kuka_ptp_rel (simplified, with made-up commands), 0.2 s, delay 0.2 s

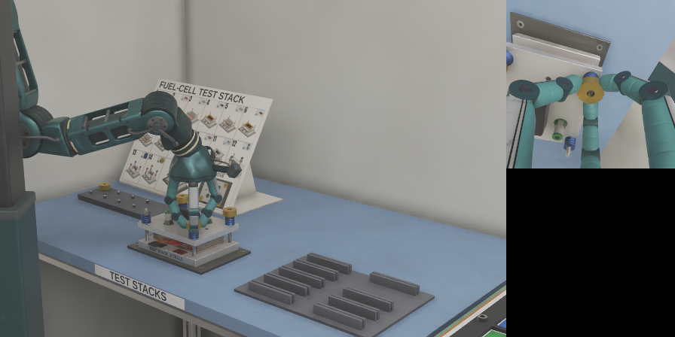R joints 97 6 101 27 -78 138, 80 -385 88, 0 0 -100, -59 81 0, 22, tips 0 -19 150, 17 10 151, -17 10 151. Torso joints 832. Base. Camera -1459 -525 641, 96 1 -27, 1 -100 0

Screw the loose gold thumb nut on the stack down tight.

PTP_REL {A1 -1.76, A2 -0.46, A3 0.63, A4 -6.79, A5 1.96, A6 10.58}
GRIP(7.1)
SET_thumb({thumb_x 0.0, thumb_y 2.5, thumb_z -1.5})
SET_index({index_x -1.6, index_y -1.6, index_z -3.0})
SET_middle({middle_x 2.0, middle_y -1.5, middle_z -3.0})
